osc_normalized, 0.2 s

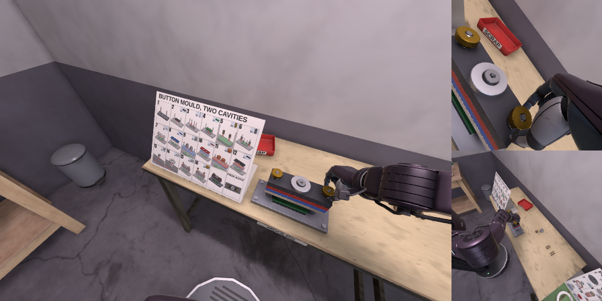R 461 -126 151, 0 -1 -100, 94 35 0, 20, tips 13 17 104, 12 60 106, 6 37 53, -9 36 47, -18 35 42. Base. Camera 124 32 558, 63 30 -72, 43 -90 0

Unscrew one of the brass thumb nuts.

[0.001, -0.001, -0.002, 0.000, 0.000, 0.000, 0.36, 0.000, -0.011, 0.000, 0.000, 0.018, 0.000, 0.000, 0.000, 0.031, 0.001, -0.008, 0.025, -0.002, -0.006, 0.019, 0.000, 0.000, 0.000]
